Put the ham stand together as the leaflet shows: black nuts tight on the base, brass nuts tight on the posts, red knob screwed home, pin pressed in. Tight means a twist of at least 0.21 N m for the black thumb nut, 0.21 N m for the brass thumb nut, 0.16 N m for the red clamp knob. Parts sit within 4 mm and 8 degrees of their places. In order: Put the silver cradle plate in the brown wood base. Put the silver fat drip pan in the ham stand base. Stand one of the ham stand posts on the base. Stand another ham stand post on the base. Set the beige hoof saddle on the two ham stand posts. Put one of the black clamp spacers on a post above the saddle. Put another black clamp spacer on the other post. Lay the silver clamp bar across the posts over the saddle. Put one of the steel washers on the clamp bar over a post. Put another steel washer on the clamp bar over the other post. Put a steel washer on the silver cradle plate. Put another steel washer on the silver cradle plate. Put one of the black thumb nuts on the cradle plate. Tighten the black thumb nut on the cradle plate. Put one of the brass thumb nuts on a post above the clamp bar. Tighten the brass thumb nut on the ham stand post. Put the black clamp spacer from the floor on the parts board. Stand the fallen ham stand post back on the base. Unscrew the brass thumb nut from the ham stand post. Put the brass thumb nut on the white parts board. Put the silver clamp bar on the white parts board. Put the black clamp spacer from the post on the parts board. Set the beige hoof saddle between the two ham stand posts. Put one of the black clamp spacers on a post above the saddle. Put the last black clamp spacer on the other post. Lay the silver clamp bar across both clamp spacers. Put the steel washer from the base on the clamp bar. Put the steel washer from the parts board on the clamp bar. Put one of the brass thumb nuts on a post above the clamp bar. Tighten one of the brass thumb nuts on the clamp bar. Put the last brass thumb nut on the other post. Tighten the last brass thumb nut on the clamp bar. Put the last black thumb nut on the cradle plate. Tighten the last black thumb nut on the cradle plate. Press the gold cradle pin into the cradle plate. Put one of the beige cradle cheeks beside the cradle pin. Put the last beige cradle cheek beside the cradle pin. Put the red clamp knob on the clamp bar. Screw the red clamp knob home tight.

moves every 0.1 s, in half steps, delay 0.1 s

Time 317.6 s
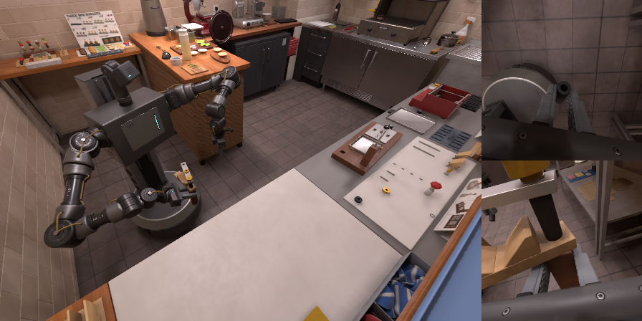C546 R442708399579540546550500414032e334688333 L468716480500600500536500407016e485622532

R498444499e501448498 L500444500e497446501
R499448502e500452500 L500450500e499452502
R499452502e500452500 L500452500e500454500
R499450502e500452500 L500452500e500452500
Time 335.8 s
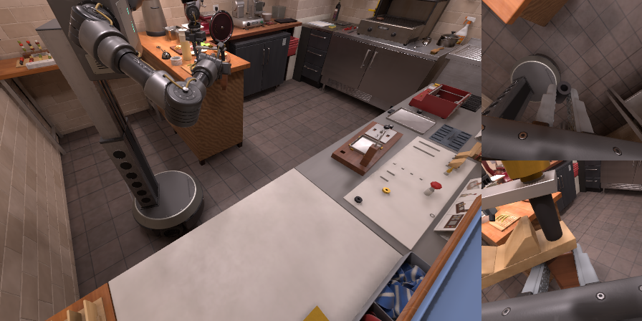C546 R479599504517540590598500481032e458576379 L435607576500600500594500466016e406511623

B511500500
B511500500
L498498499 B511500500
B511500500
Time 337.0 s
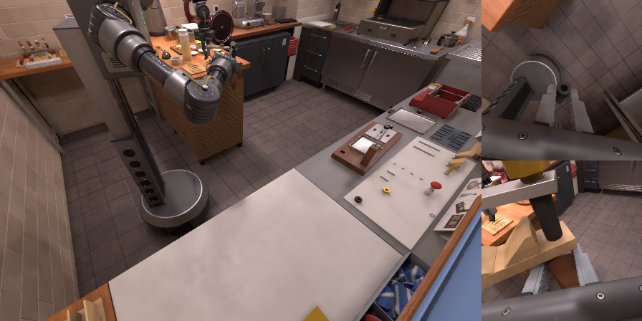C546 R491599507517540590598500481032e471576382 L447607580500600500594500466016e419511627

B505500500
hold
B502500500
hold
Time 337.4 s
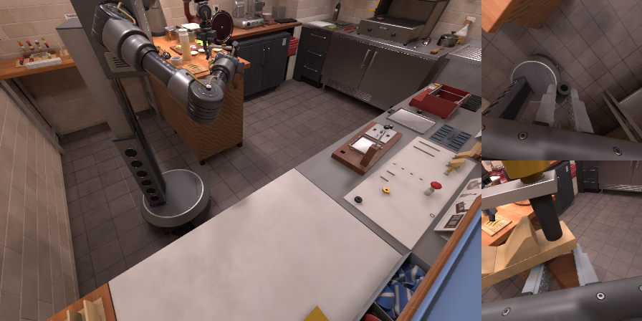C546 R493599508517540590598500481032e473576383 L449607580500600500594500466016e421511627

hold
B501500500
B503500500
B504500500
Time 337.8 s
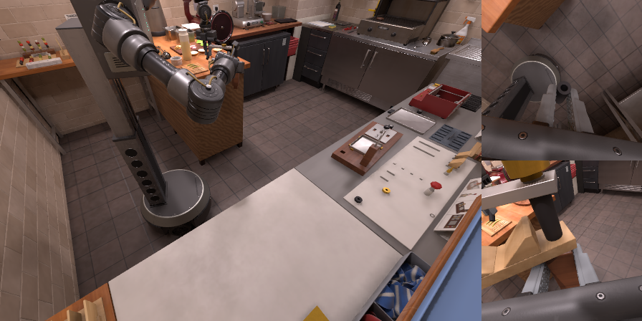C546 R493599508517540590598500481032e473576383 L449607580500600500594500466016e421511627

B505500500
B506500500
B507500500
B507500500
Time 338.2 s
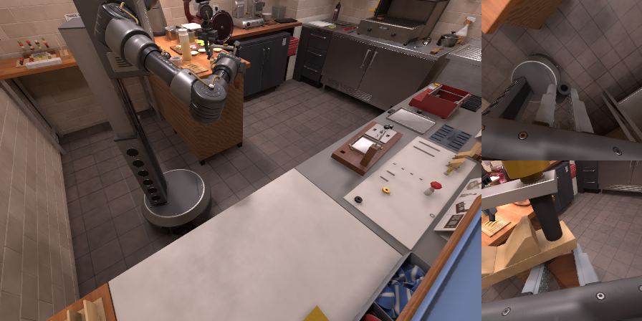C546 R495599508517540590598500481032e475576384 L452607581500600500594500466016e423511628

B508500500
B509500500
B510500500
B510500500
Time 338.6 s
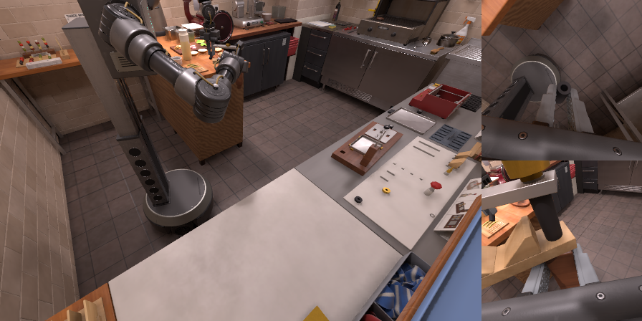C546 R499599509517540590598500481032e478576384 L455607582500600500594500466016e426511629

B511500500
B511500500
B511500500
B511500500
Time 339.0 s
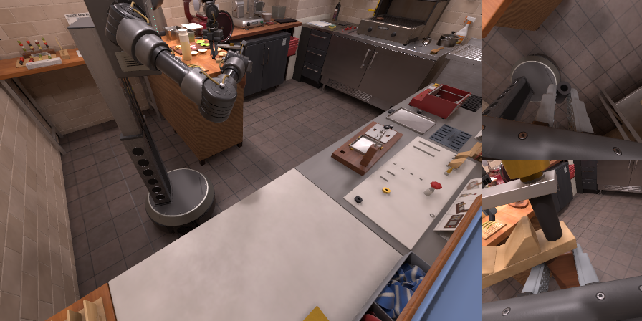C546 R503599510517540590598500481032e482576386 L459607583500600500594500466016e430511630

B511500500
B511500500
B511500500
B510500500
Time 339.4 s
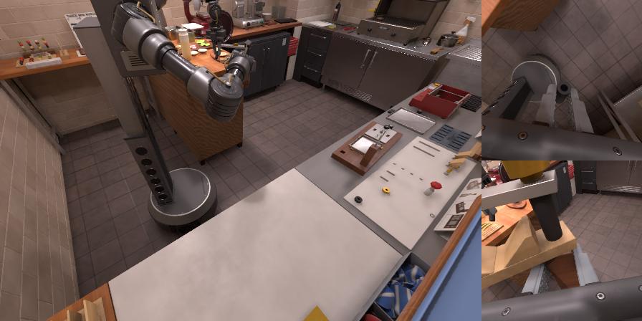C546 R507599512517540590598500481032e487576387 L463607584500600500594500466016e435511631

B509500500
B509500500
B508500500
B507500500
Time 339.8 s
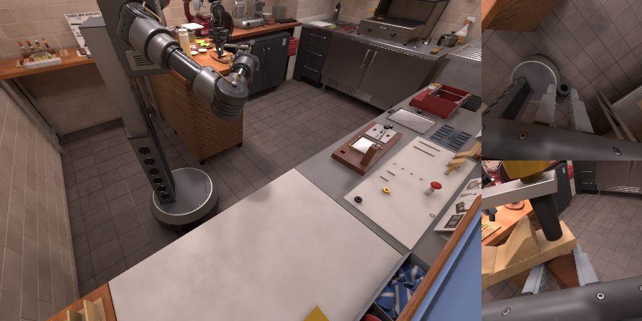C546 R511599513517540590598500481032e491576388 L467607585500600500594500466016e439511632

B506500500
B506500500
B504500500
B503500500
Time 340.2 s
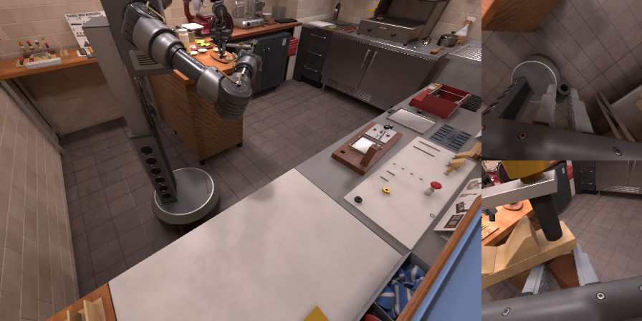C546 R514599513517540590598500481032e493576389 L470607586500600500594500466016e441511633

hold
hold
B501500500
B502500500
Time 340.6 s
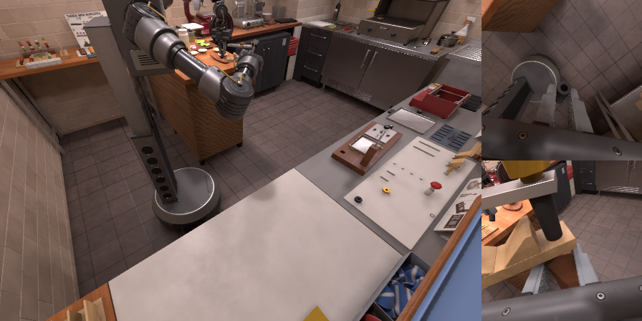C546 R515599514517540590598500481032e494576389 L471607586500600500594500466016e442511633

B503500500
B504500500
B505500500
B506500500
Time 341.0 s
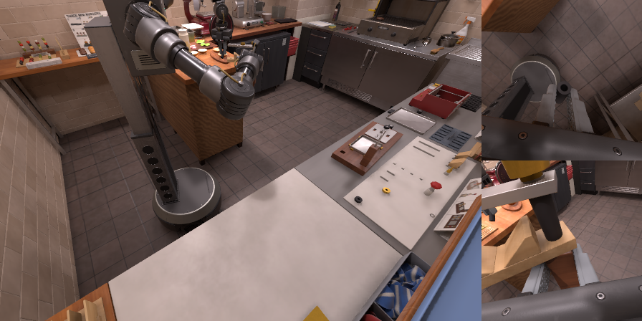C546 R516599514517540590598500481032e495576389 L472607586500600500594500466016e443511633

B507500500
B508500500
B509500500
B509500500
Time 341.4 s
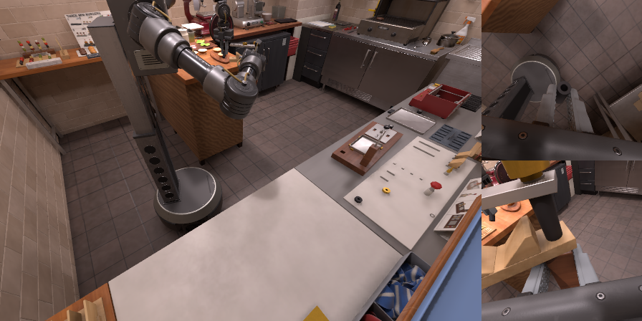C546 R518599515517540590598500481032e498576390 L474607587500600500594500466016e446511634

B510500500
B510500500
B511500500
B511500500
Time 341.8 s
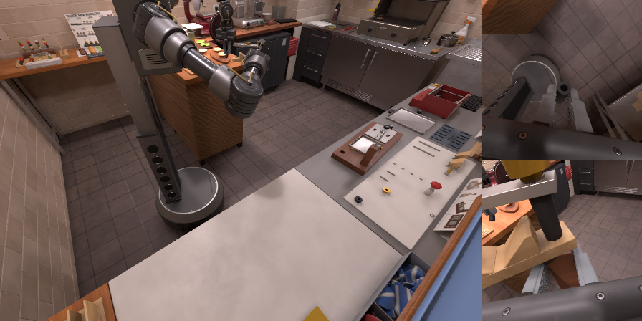C546 R522599516517540590598500481032e502576391 L478607588500600500594500466016e450511635

B511500500
B511500500
B511500500
B511500500
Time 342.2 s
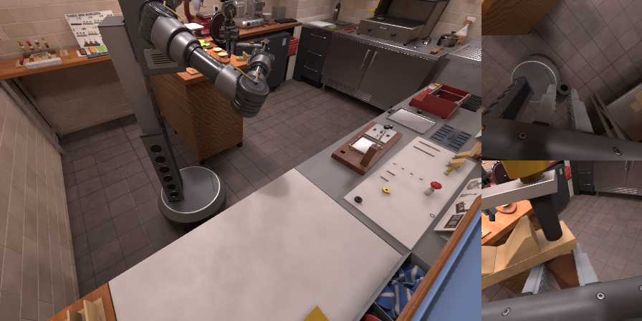C546 R527599517517540590598500481032e506576392 L483607589500600500594500466016e454511636

B511500500
B510500500
B509500500
B508500500
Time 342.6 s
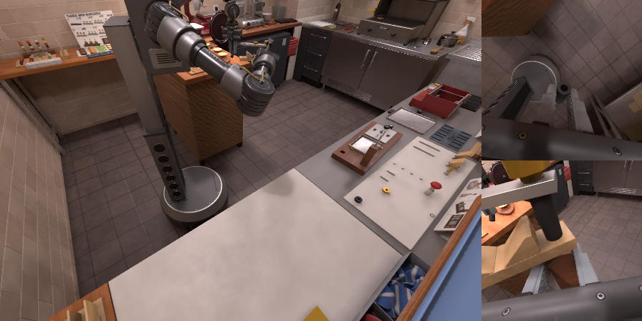C546 R531599518517540590598500481032e511576393 L487607591500600500594500466016e459511638

B507500500
B507500500
B506500500
B505500500
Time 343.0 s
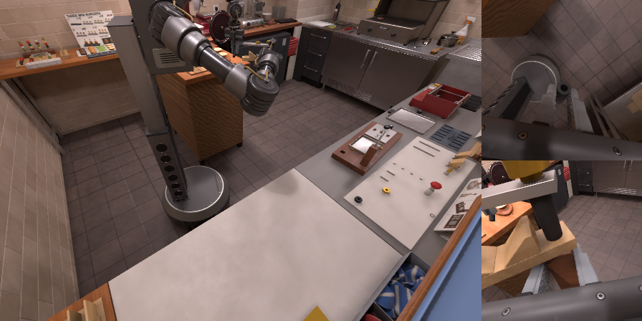C546 R534599519517540590598500481032e514576394 L490607591500600500594500466016e462511639

B503500500
B502500500
hold
B501500500
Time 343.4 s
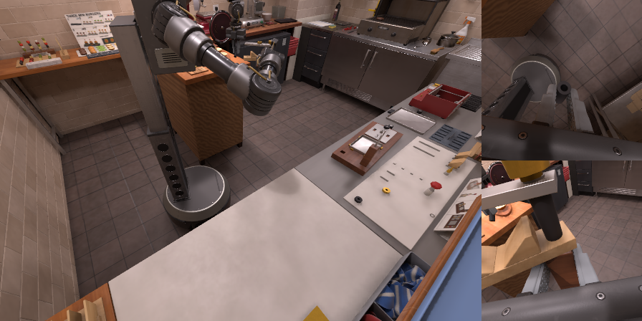C546 R536599519517540590598500481032e515576395 L492607592500600500594500466016e463511639

B502500500
B503500500
B503500500
B504500500
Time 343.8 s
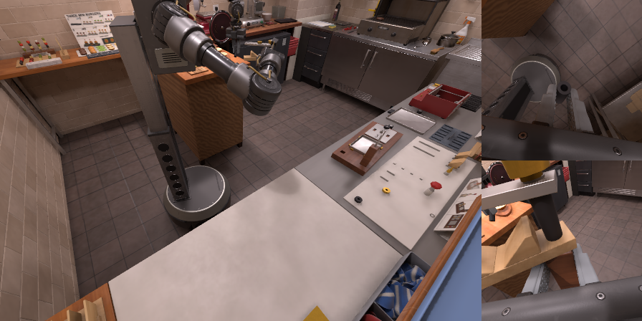C546 R536599519517540590598500481032e516576395 L492607592500600500594500466016e464511639

B505500500
B507500500
B508500500
B508500500
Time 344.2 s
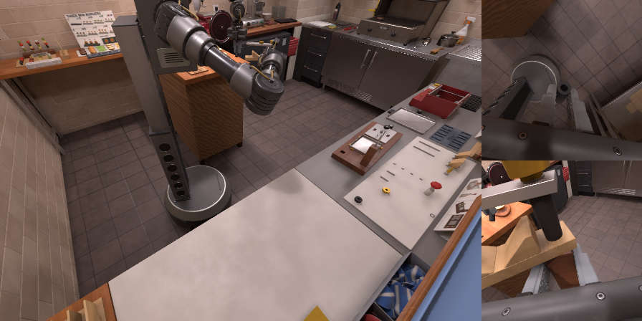C546 R538599520517540590598500481032e518576395 L494607592500600500594500466016e466511640

B509500500
B510500500
B510500500
B510500500
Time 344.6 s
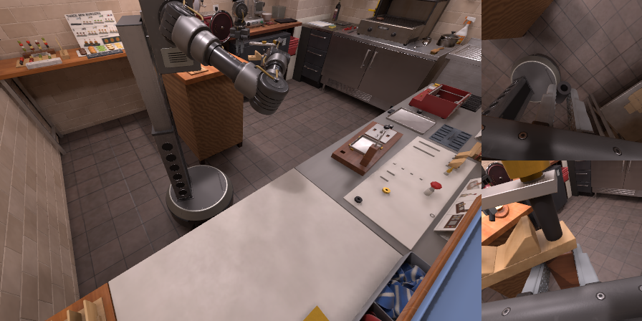C546 R542599521517540590598500481032e522576396 L498607594500600500594500466016e469511641

B511500500
B511500500
B511500500
B511500500
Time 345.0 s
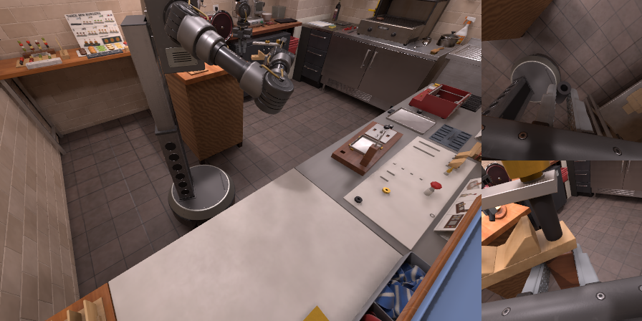C546 R546599522517540590598500481032e526576397 L502607595500600500594500466016e474511642

B511500500
B511500500
B510500500
B510500500
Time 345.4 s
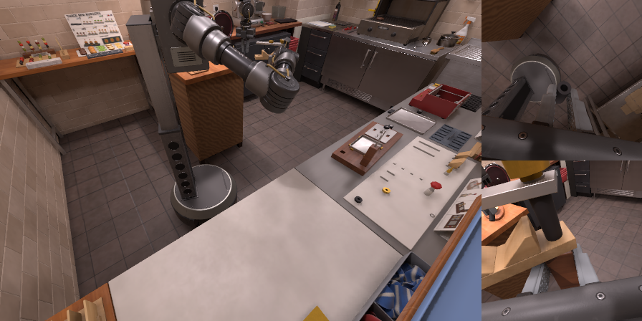C546 R551599523517540590598500481032e530576399 L507607596500600500594500466016e478511643

B509500500
B508500500
B507500500
B507500500
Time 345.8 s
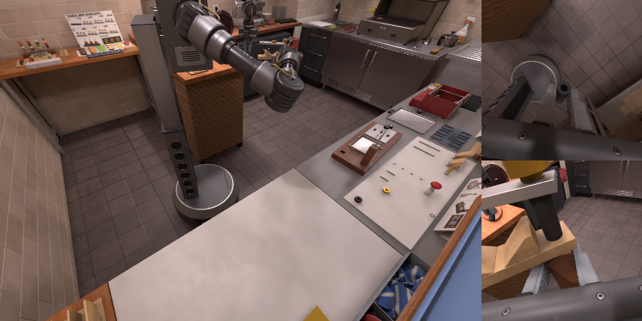C546 R554599524517540590598500481032e534576400 L510607597500600500594500466016e482511644

B506500500
B504500500
B503500500
hold
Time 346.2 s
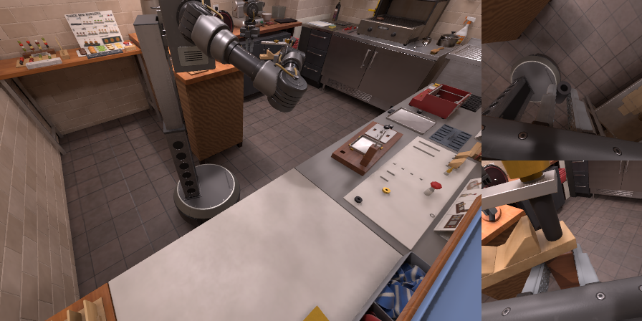C546 R557599525517540590598500481032e536576400 L513607598500600500594500466016e484511645

hold
B501500500
hold
B503500500
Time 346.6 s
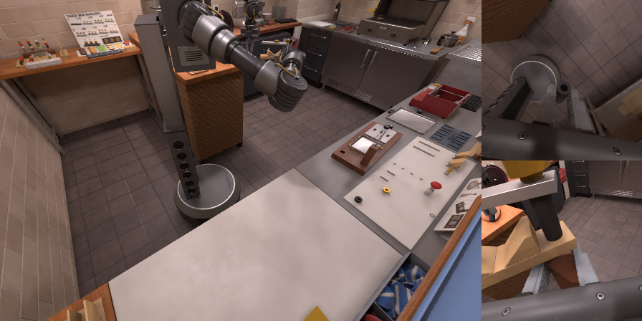C546 R557599525517540590598500481032e537576400 L513607598500600500594500466016e485511645

B504500500
B505500500
B506500500
B507500500
